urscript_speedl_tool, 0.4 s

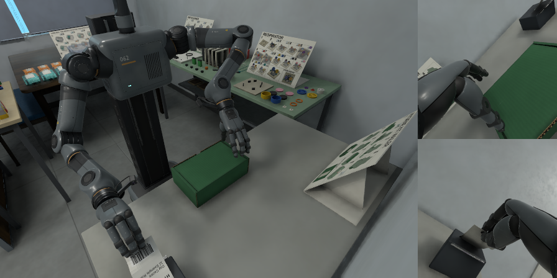R -188 513 248, 48 64 -60, 40 -77 -50, 0, tips 17 39 122, 24 50 125, 6 51 124, -13 47 119. L 62 527 621, 6 99 -13, -40 14 90, 96, tips 17 13 122, 29 -106 124, 6 -107 125, -18 -107 121. Base. Camera 1458, -2 62 78, 100 4 0

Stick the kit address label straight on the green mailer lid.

speedl(in_tool([0.026, 0.007, -0.185, 0.00, 0.00, 0.00]), a=5) # right
rq_move(255) # right
set_thumb([0.000, 0.000, 0.000]) # right
set_index([0.000, 0.000, 0.000]) # right
set_middle([0.000, 0.000, 0.000]) # right
set_ring([0.000, 0.000, 0.000]) # right
speedl(in_tool([0.000, 0.000, 0.000, 0.00, 0.00, 0.00]), a=5) # left
rq_move(0) # left
set_thumb([0.000, 0.000, 0.000]) # left
set_index([0.000, 0.000, 0.000]) # left
set_middle([0.000, 0.000, 0.000]) # left
set_ring([0.000, 0.000, 0.000]) # left
set_base([0.000, 0.000, 0.000])
